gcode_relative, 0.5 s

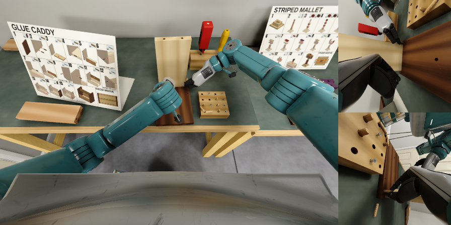R 558 -87 848, 36 49 -79, -76 65 6, 0, tips 15 37 124, 16 57 125, 7 44 67. L 476 43 884, 25 48 -84, -89 46 0, 0, tips 21 -44 80, 18 -45 123, 6 -44 74. Base. Head 0 62. Camera 119 0 1384, 47 0 -88, 0 -100 0

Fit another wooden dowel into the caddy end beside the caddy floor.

T1 G91 G1 X0.0 Y1.0 Z-3.0
T1 M100 (thumb) 0.4 -2.6 -0.2
T1 M100 (index) 0.1 2.8 0.6
